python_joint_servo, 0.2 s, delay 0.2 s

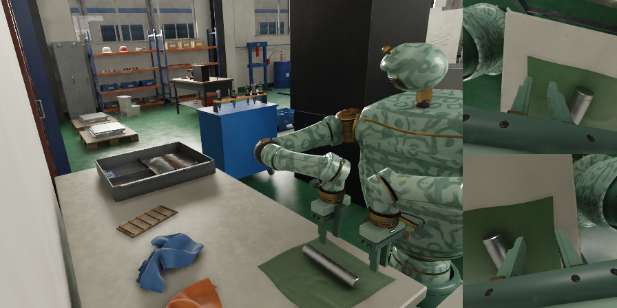R joints 91 27 -84 123 -141 118 145, 395 -70 41, 0 0 -100, -100 0 0, 45. L joints 115 27 -110 126 115 -86 31, 391 83 41, 0 0 -100, 100 -1 0, 24. Torso joints 212. Base. Camera 1004 447 570, -47 -82 -32, -85 52 -7
right.servo_j([1.584, 0.474, -1.475, 2.155, -2.452, 2.065, 2.534])
right.gripper.move(0.045)
left.servo_j([2.014, 0.471, -1.912, 2.190, 2.008, -1.507, 0.545])
left.gripper.move(0.024)
torso.move(0.212)
base.move(0.000, 0.000, 0.000)

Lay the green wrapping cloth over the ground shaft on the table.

right.servo_j([1.557, 0.494, -1.492, 2.180, -2.475, 2.050, 2.548])
left.servo_j([1.989, 0.424, -1.922, 2.173, 1.975, -1.490, 0.589])
